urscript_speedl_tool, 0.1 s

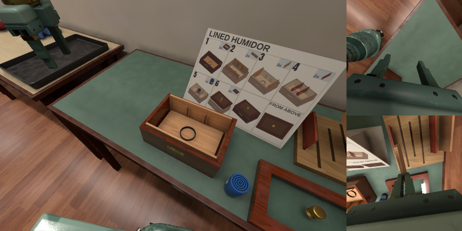R 472 240 210, 1 100 0, 87 -1 -50, 6. L -317 200 376, 0 100 0, 0 0 100, 66. Base. Camera 470, 0 77 64, 100 0 0

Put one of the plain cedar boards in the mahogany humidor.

speedl(in_tool([-0.158, -0.170, -0.004, 0.00, 0.00, 0.00]), a=5) # right
rq_move(254) # right
speedl(in_tool([0.000, 0.000, 0.000, 0.00, 0.00, 0.00]), a=5) # left
rq_move(102) # left
set_base([0.000, 0.000, 0.00])
